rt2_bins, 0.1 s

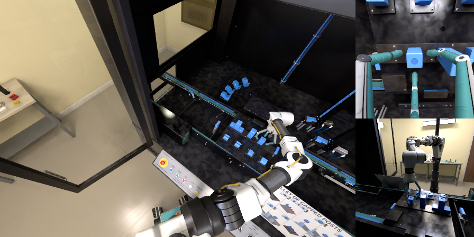R 323 -836 215, 0 0 -100, 100 1 0, 67, tips 0 -41 200, 35 20 199, -34 20 200. Base. Camera 41 -39 1277, 54 -18 -82, -33 -94 -1

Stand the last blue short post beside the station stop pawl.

0 127 130 136 128 128 128 157 128 128 128 128 128 128 128 128 128 128 128 128
